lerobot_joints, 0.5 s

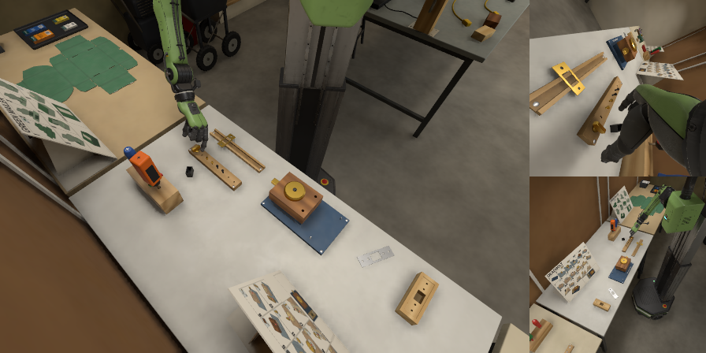R joints -57 61 100 8 3, 235 -410 77, 36 -27 -89, 60 80 0, 57, tips 15 -3 124, 15 95 125, 6 44 75, -10 40 66. Torso joints 913. Base. Camera 827 -103 806, -54 -5 -84, -10 99 1
{"j1.pos": -56.5, "j2.pos": 60.8, "j3.pos": 99.9, "j4.pos": 7.7, "j5.pos": 3.5, "grip.pos": 59, "thumb_x.pos": 14.9, "thumb_y.pos": -2.6, "thumb_z.pos": 124.4, "index_x.pos": 15.2, "index_y.pos": 94.5, "index_z.pos": 125.5, "middle_x.pos": 6.0, "middle_y.pos": 43.8, "middle_z.pos": 74.7, "ring_x.pos": -9.9, "ring_y.pos": 40.3, "ring_z.pos": 66.0, "t1.pos": 913.4, "forward.pos": 0.0, "left.pos": 0.0, "turn_left.pos": 0.0}

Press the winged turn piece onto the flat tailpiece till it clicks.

{"j1.pos": -57.2, "j2.pos": 61.6, "j3.pos": 100.1, "j4.pos": 7.8, "j5.pos": 4.6, "grip.pos": 25, "thumb_x.pos": 14.9, "thumb_y.pos": 20.0, "thumb_z.pos": 124.5, "index_x.pos": 15.2, "index_y.pos": 70.4, "index_z.pos": 125.5, "middle_x.pos": 6.1, "middle_y.pos": 43.7, "middle_z.pos": 75.4, "ring_x.pos": -9.7, "ring_y.pos": 40.3, "ring_z.pos": 66.5, "t1.pos": 913.4, "forward.pos": 0.0, "left.pos": 0.0, "turn_left.pos": 0.0}
